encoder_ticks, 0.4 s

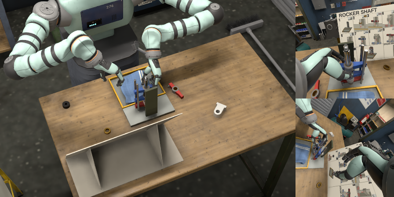R joints 87 58 -39 105 120 -100 47, 499 -103 274, -1 0 -100, 65 76 0, 40, tips 13 13 104, 18 65 106, 4 66 105. L joints 78 58 -65 134 65 -92 154, 469 48 132, 18 -57 -80, -95 -30 0, 20, tips 12 -18 104, 13 -64 105, 6 -38 54. Torso joints 221. Base. Camera 1533 -394 1549, -56 24 -79, 40 92 -1
3035,2706,1600,3242,3414,914,2588,40,13,13,104,18,65,106,4,66,105,2931,2704,1310,3572,2782,1005,3803,20,12,-18,104,13,-64,105,6,-38,54,221,0,0,2048

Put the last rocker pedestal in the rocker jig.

3035,2706,1600,3242,3414,913,2588,41,13,12,104,18,65,106,4,66,105,2940,2808,1352,3621,2851,1034,3764,20,13,-17,104,13,-63,105,6,-36,62,221,0,0,2048
